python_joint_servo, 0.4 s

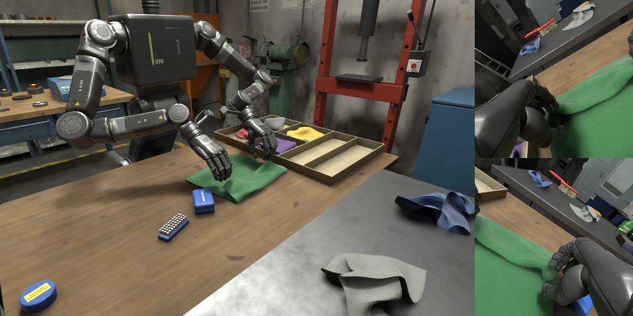R joints 27 33 -56 110 2 -65 65, 464 -99 859, 20 14 -97, 98 1 20, 31, tips 15 24 125, 21 70 126, 4 69 125, -13 70 122, -28 72 109. L joints 40 37 -73 110 3 -66 80, 465 90 859, 21 -14 -97, -98 0 -21, 31, tips 15 -24 124, 21 -69 125, 4 -70 125, -13 -70 122, -28 -72 109. Torso joints 370. Base. Camera 1051 -616 1272, -64 64 -42, 71 70 -2
right.servo_j([0.473, 0.579, -0.969, 1.923, 0.035, -1.141, 1.140])
right.gripper.move(0.031)
right.move_thumb(0.015, 0.024, 0.125)
right.move_index(0.021, 0.070, 0.126)
right.move_middle(0.004, 0.069, 0.125)
right.move_ring(-0.013, 0.070, 0.122)
right.move_little(-0.028, 0.072, 0.109)
left.servo_j([0.699, 0.644, -1.269, 1.915, 0.047, -1.144, 1.402])
left.gripper.move(0.031)
left.move_thumb(0.015, -0.024, 0.124)
left.move_index(0.021, -0.069, 0.125)
left.move_middle(0.004, -0.070, 0.125)
left.move_ring(-0.013, -0.070, 0.122)
left.move_little(-0.028, -0.072, 0.109)
torso.move(0.370)
base.move(0.000, 0.000, 0.000)

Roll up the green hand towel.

right.servo_j([0.435, 0.546, -0.961, 1.873, -0.055, -1.011, 1.196])
right.gripper.move(0.027)
right.move_thumb(0.015, 0.028, 0.124)
right.move_index(0.021, 0.067, 0.126)
right.move_ring(-0.013, 0.069, 0.122)
right.move_little(-0.028, 0.070, 0.109)
left.servo_j([0.678, 0.611, -1.280, 1.861, -0.046, -1.046, 1.475])
left.gripper.move(0.023)
left.move_thumb(0.015, -0.028, 0.124)
left.move_index(0.021, -0.067, 0.125)
left.move_middle(0.004, -0.069, 0.125)
left.move_ring(-0.013, -0.068, 0.122)
left.move_little(-0.028, -0.071, 0.109)
